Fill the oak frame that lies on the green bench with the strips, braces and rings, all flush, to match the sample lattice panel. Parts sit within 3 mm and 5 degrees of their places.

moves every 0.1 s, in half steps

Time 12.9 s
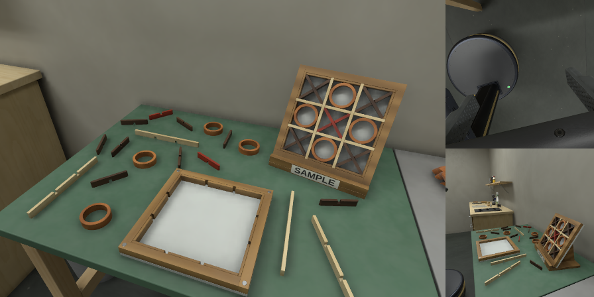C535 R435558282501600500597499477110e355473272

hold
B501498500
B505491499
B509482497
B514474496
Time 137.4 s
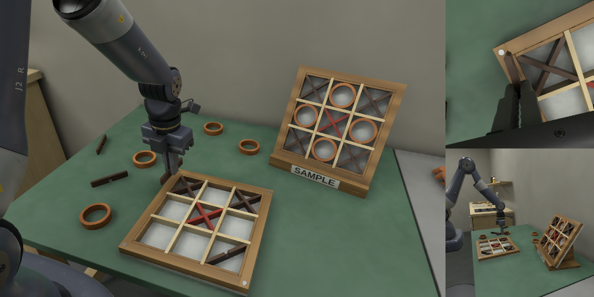C535 R471612386502600504590500456006e451486336

R502500423503536497500
R502500423502536499500
R500500422502536499500
R499500420502538499500
R500502422500538497500
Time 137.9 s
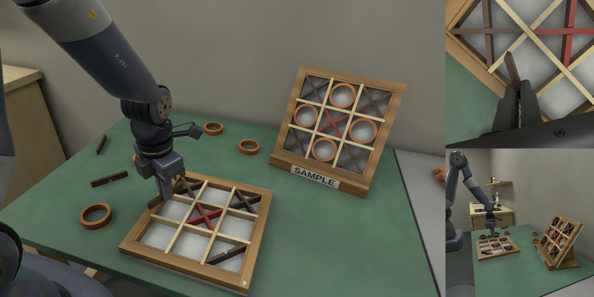C535 R472612363505600505566500425006e450480325

R500506425500534497500
R499512433500530497500
R500516443500528497500
R501516460502520499500
R501512476500510500500
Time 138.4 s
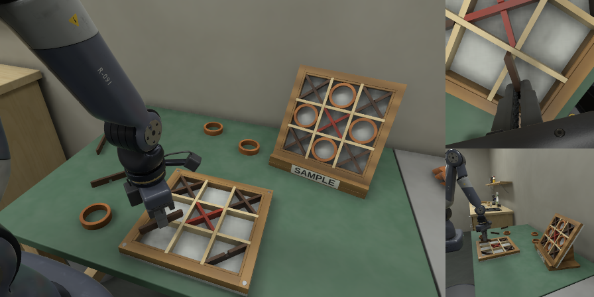C535 R472615349508600505547500412006e451478320

hold
R500500497
hold
hold
R496508495500500497500
R491516492502500496500
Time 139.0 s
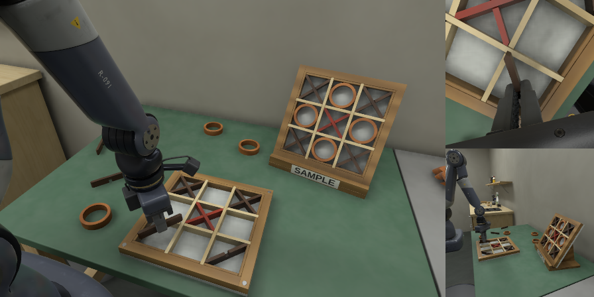C535 R471617347510599504546500411006e452478321

R488514495
R489508493
R493508495498500504500
R497510497495500509500
R500516497493500514500
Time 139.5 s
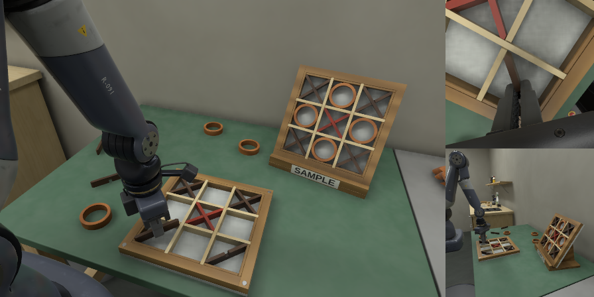C535 R470620346506600503546500411006e453480324

R502518499493500514500
R502516499
R502512499498500504500
R500506500
hold
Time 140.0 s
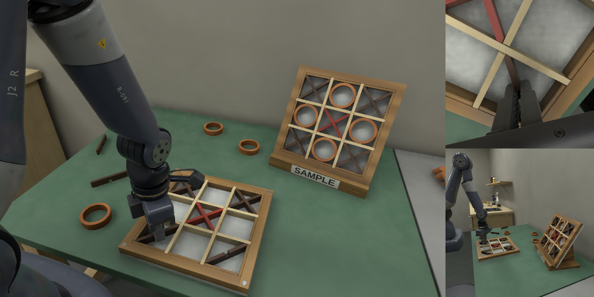C535 R470623346500600500546500411006e458483328

hold
R500500500
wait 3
R502500499500500500514
R502500499500500500506
hold
hold
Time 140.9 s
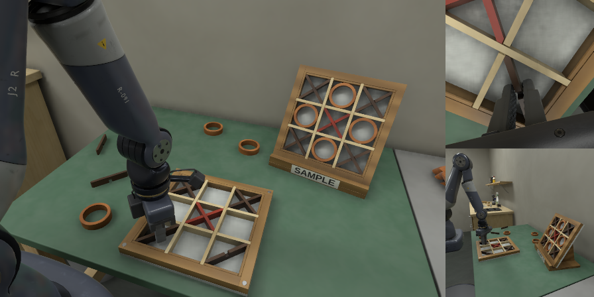C535 R470623346500600500546500411012e458483328

R499494498
R499482498
R495466504
R486446514
R469444531500498500516
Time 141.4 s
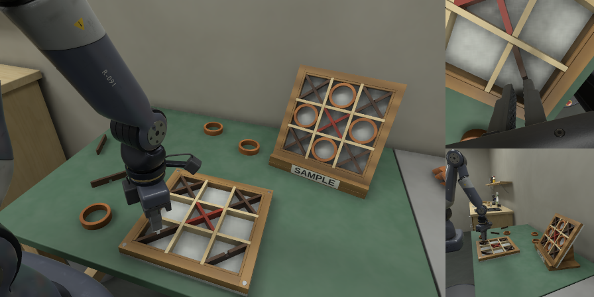C535 R468614348500600500546500411012e452479321

R445466553
R430486569500496500500
R425496575
R423500576501496502500
R422502575501496502500
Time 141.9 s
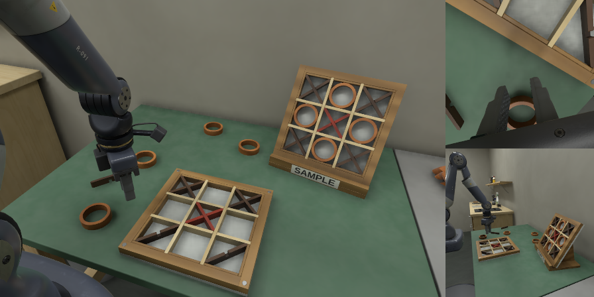C535 R450611366501600500549500413028e441478326

R422504575501496502500
R423504576501496502500
R426506574501496502500
R434510565501496502500
R447514552
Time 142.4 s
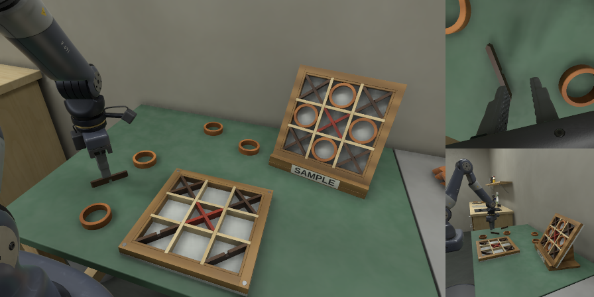C535 R428613387501600500552500415028e431484337

R467512532
R483508517500498500500
R494504505
hold
R502500499501500502500
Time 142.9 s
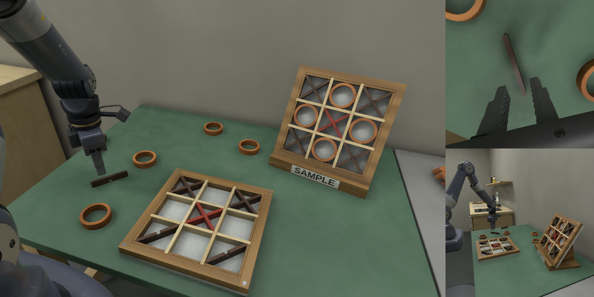C535 R424615390501600500553500415028e428487341

hold
hold
R500516500
R500534500
R502542499
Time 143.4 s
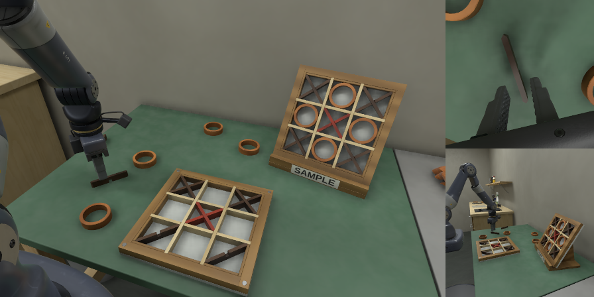C535 R424620391500600500553500415028e428489344

R502540499
R502530499
R502518499
R502508499
hold
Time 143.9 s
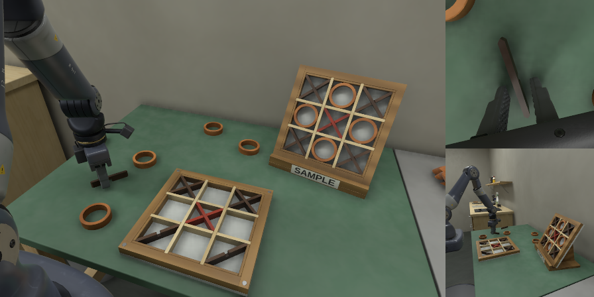C535 R424626391500600500553500415028e428493349

hold
R500498497500500500472
hold
hold
hold
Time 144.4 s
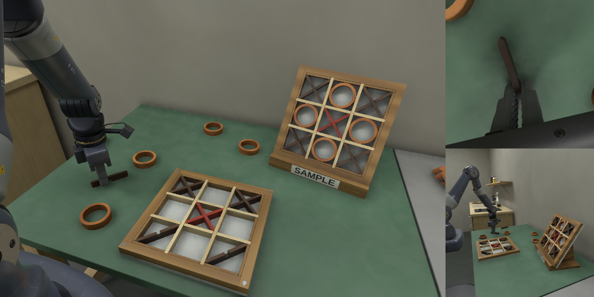C535 R424626390500600500553500415007e428493349

hold
hold
R502496499
R502484499
R502468499
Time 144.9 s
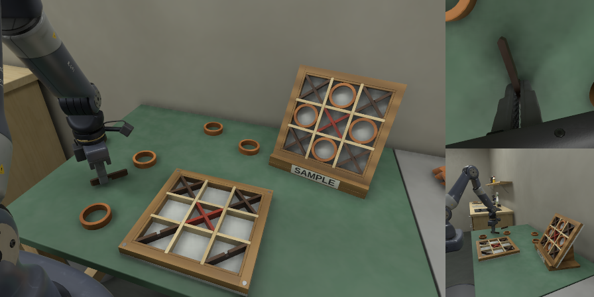C535 R424624391500600500553500415005e428492348

R508444494500496500500
R520428486500490500500
R543444470500478500500
R563474453502468499500
R573492447502464499500
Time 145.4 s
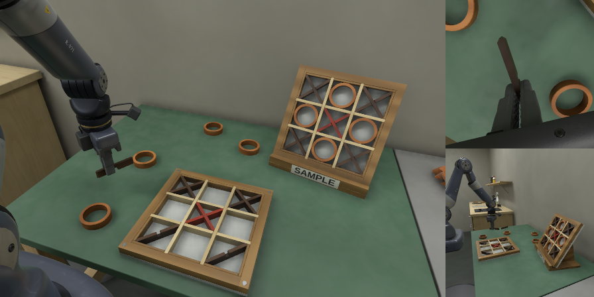C535 R433611385500600501565501424005e433483336

R575496446500462497500
R575498446500462497500
R575500446503462497500
R575500446503462497500
R573500447502462499500
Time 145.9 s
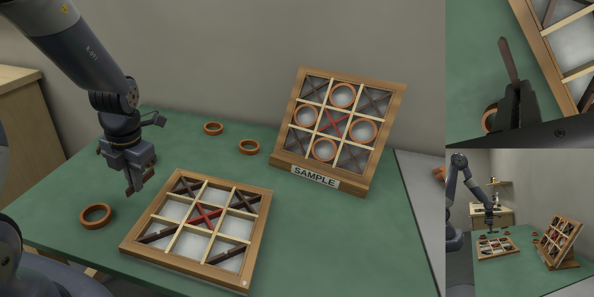C535 R455611369501600504590501455005e442479327

R573500447502462499500
R573500447502462499500
R572500449503462497500
R573500447503462497500
R573500447502460499500
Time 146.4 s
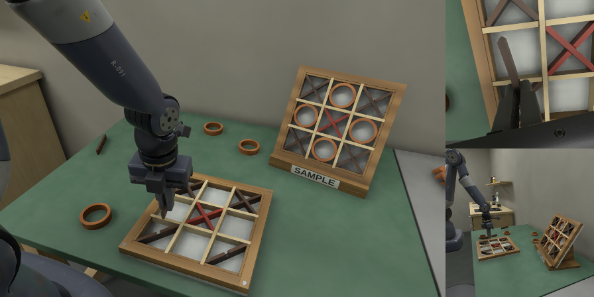C535 R475611354500600506600501490005e452478319

R574500449502462499500
R574500449502462499500
R573500447503462500500
R572502449503462500500
R573506450502462499500
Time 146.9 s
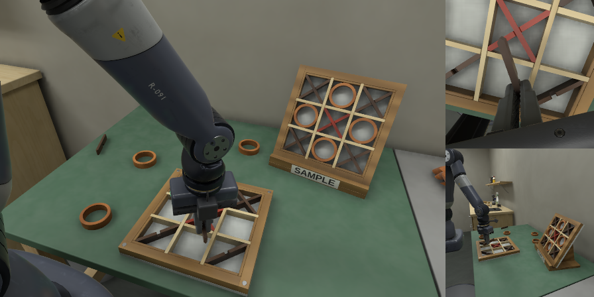C535 R496612340497600509597500526005e463479312

R564512455502466499500
R555516460502470499500
R537516472500480500500
R523514484500488500500
R511508494
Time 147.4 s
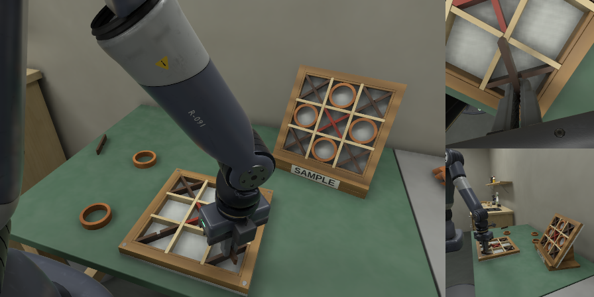C535 R507616332495600509589500545005e473483309

hold
hold
hold
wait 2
R502514496501500502500
R504526492
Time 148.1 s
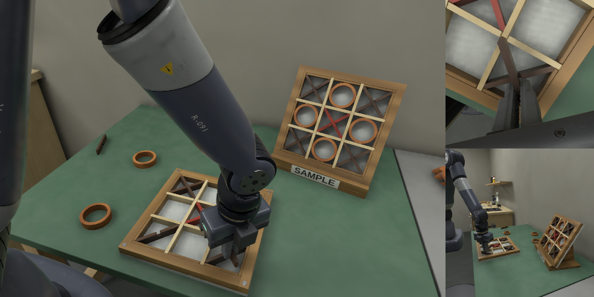C535 R507617332495599509589500545005e475484310

R505520488503500500500
R504510489
R502506493496500498500
R502510496488500495500
R500514497486500493500
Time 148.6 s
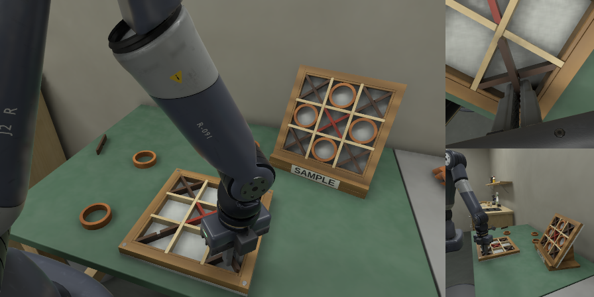C535 R507621330497600505589500545005e478485311

R499518498489500493500
R500518500492500496500
R500514500496500498500
R500508500
hold
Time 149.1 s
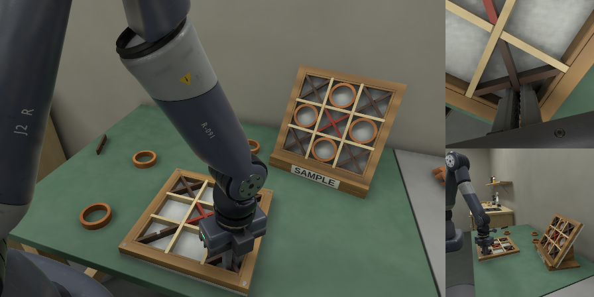C535 R507624330500600500589500545005e479487314

hold
R500500500
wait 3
R500500500500500500514
R500500500500500500507
hold
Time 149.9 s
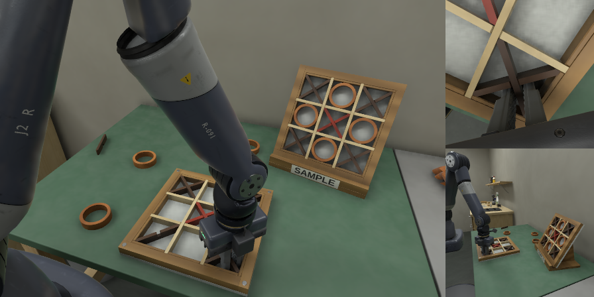C535 R508624330500600500589500545012e479488315

hold
R499494498
R499484498
R496468501
R488444510
R473440527500502500515
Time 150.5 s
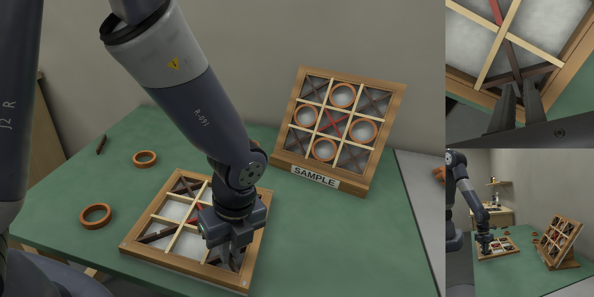C535 R507619331500600500589500545012e473483312

R450460549500506500500
R433484566498508501500
R426494574500508500500
R426498574500508500500
R426500571501510502500
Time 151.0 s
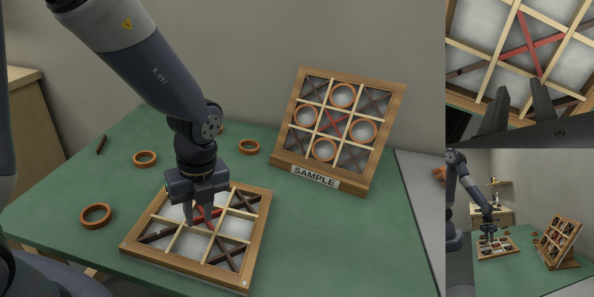C535 R489611349501600499592500539027e460480318

R426502574501510502500
R428502573501508502500
R426500571501508502500
R426500574500508500500
R426502574500508500500
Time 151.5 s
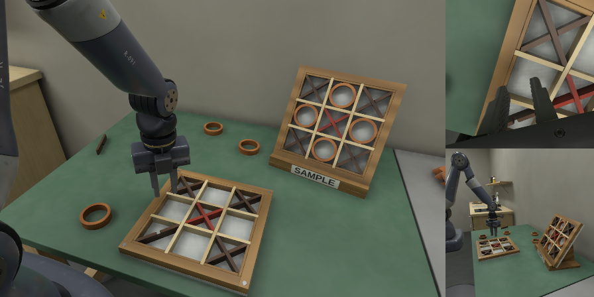C535 R469611369501600499595500531027e450481328

R428502573501510502500
R426500574501510502500
R426500574501508502500
R426502574501508502500
R426502574501508502500
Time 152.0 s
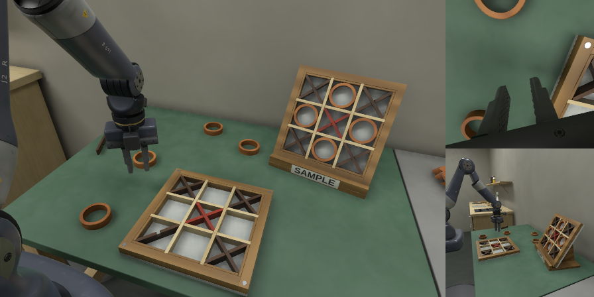C535 R451612387500600499597500524027e440486339

R426500574501508502500
R428500573501508502500
R428500573500508500500
R428500573500508500500
R428500573501508502500
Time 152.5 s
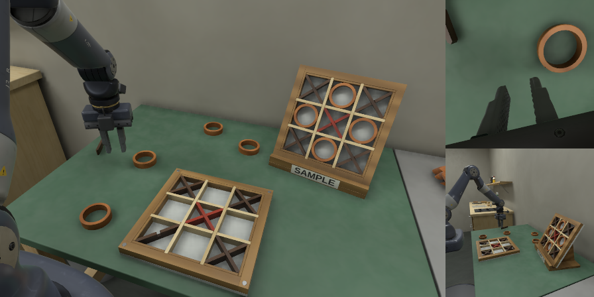C535 R428612409500600499599500516027e430494350

R428502573501510502500
R431506567503508500500
R439510561503506500500
R451510548501506502500
R469508531
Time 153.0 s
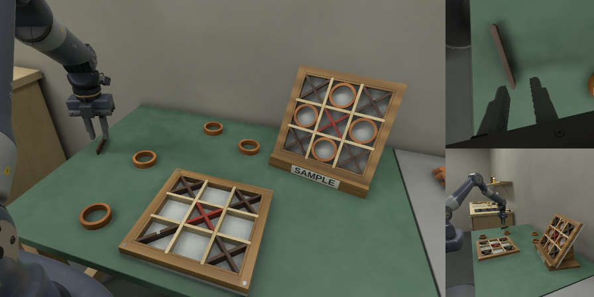C535 R410614427500600500600500508027e421505360

R483506517500502500500
hold
hold
hold
hold
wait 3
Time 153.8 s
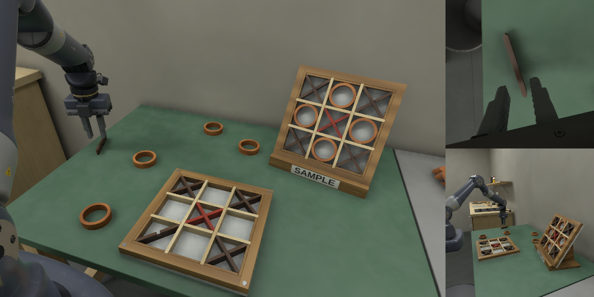C535 R408615430500600500600500507027e420507361

R502514496
R502530496
R500538497
R502536499
R502528499
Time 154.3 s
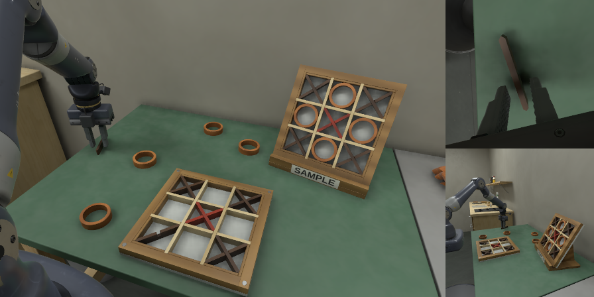C535 R408624429500600499600500507027e419511364

R502516499
hold
hold
R500498497501500502472
hold
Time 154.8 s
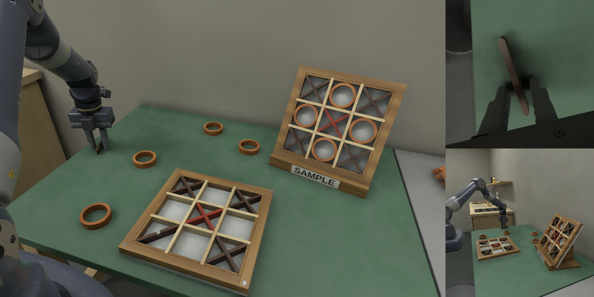C535 R408625429500600500600500507022e419513365

hold
hold
hold
hold
R503496497
R503484497
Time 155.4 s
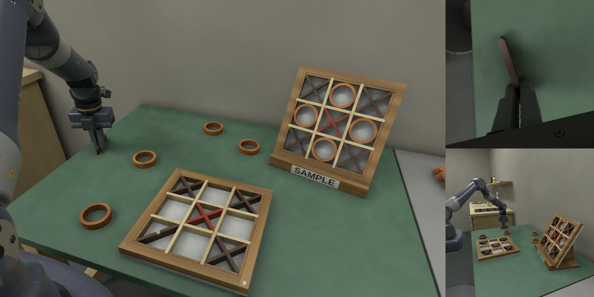C535 R408625429500600500600500507005e419513365

R502468496
R507446489
R516432476502498499500
R538448448502492499500
R555472426501490502500
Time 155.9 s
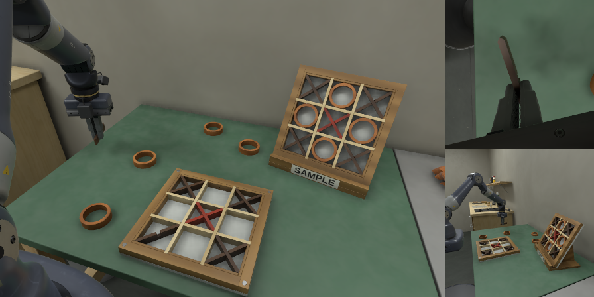C535 R411613426500600501600500509005e422502357

R562490415501490502500
R562496412503488500500
R564498411503488500500
R565498412503488500500
R564500414502488499500
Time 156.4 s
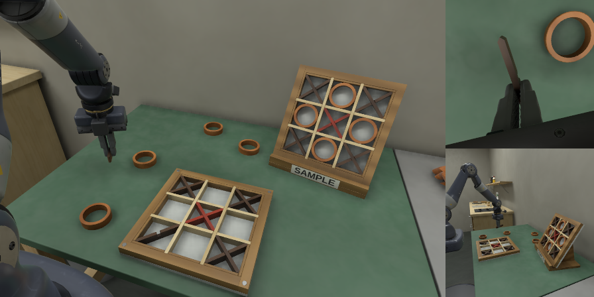C535 R428611403499600504598501520005e431488343

R562500412502490499500
R562498412503490500500
R562498412501488502500
R562500415501488502500
R562500415503490500500
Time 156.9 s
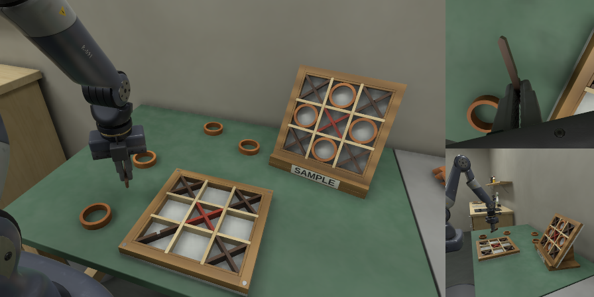C535 R447612377497600506595501532005e440481330

R562498415502490499500
R561500413502488499500
R561504413501488502500
R562506415501490502500
R557510424502490499500
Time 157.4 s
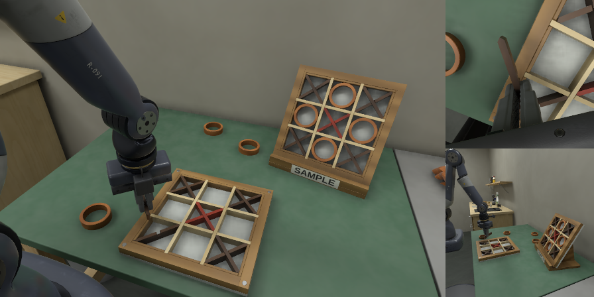C535 R462612356496600508591501540005e449477318

R546516439502492499500
R531516459500494500500
R518514475
R510508490
hold
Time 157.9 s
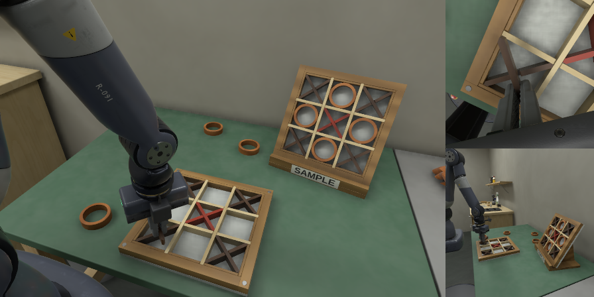C535 R471616343495600509589500545005e456478317

hold
hold
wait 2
R498500501
hold
hold
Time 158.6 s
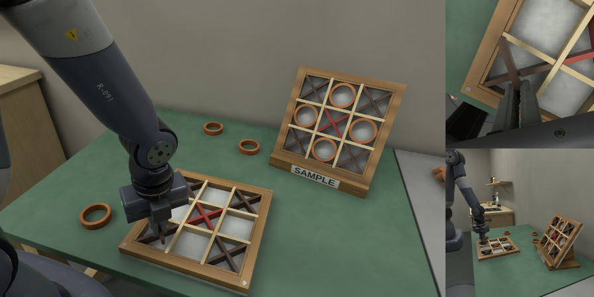C535 R471616343495600508589500545005e456478317

hold
R502512499503500500500
R502522496504500502500
R504518492
R505508491
